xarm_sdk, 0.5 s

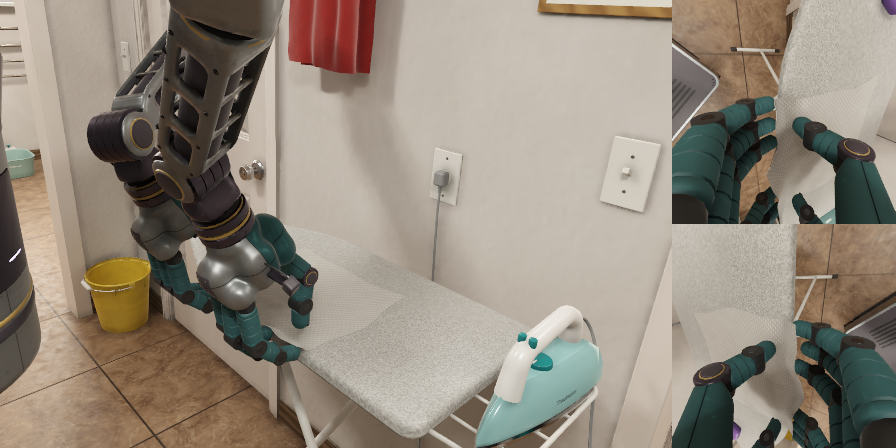R 517 184 910, 32 31 -90, -63 -63 -44, 41, tips 0 -28 232, 37 24 235, 0 40 235, -37 26 235. L 365 327 909, 31 32 -90, 64 63 44, 25, tips 0 29 232, 37 -26 235, 0 -25 235, -37 -24 235. Camera 611 -591 1427, -2 92 -38, 100 4 4
right.set_servo_cartesian([517.3, 183.7, 910.4, -153.6, -0.2, -45.1])
right.set_gripper_position(171)
right.move_thumb(0.0, -28.4, 232.4)
right.move_index(36.8, 23.8, 235.1)
right.move_middle(0.0, 40.5, 234.9)
right.move_ring(-36.8, 25.7, 234.9)
left.set_servo_cartesian([364.8, 327.3, 908.7, 153.9, -0.3, 135.1])
left.set_gripper_position(107)
left.move_thumb(0.0, 29.0, 232.2)
left.move_index(36.8, -25.5, 234.8)
left.move_middle(0.0, -24.7, 234.9)
left.move_ring(-36.8, -23.7, 235.0)

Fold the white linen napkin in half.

right.set_servo_cartesian([511.9, 178.3, 906.0, -155.6, -0.1, -45.1])
right.set_gripper_position(78)
right.move_thumb(0.0, -16.7, 232.4)
right.move_index(36.9, 13.4, 235.2)
right.move_middle(0.0, 28.5, 234.9)
right.move_ring(-36.9, 13.7, 235.0)
left.set_servo_cartesian([358.9, 321.9, 904.6, 155.7, 0.0, 135.0])
left.set_gripper_position(15)
left.move_thumb(0.0, 17.2, 232.2)
left.move_index(36.9, -14.0, 234.8)
left.move_middle(0.0, -13.1, 235.0)
left.move_ring(-36.9, -13.2, 235.1)
